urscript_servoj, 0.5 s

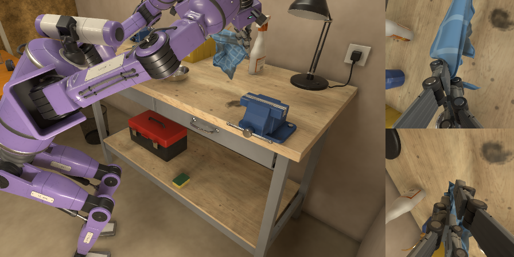R joints 147 46 -65 52 -76 91 116, 763 32 1138, 24 43 -87, -90 -23 -37, 1. L joints 145 75 -60 104 87 -107 39, 638 163 1137, 54 8 -83, -27 -93 -27, 0. Torso joints 234. Camera 517 -917 1397, 5 83 -55, 100 -6 0
servoj([2.5645, 0.8020, -1.1314, 0.9033, -1.3230, 1.5943, 2.0296]) # right
rq_move(253) # right
servoj([2.5332, 1.3112, -1.0553, 1.8232, 1.5107, -1.8696, 0.6735]) # left
rq_move(255) # left
set_torso([0.234])

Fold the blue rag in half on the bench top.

servoj([2.5791, 0.7919, -1.1292, 0.8738, -1.3305, 1.5877, 2.0147]) # right
rq_move(245) # right
servoj([2.5509, 1.3020, -1.0569, 1.8136, 1.4872, -1.8872, 0.6548]) # left
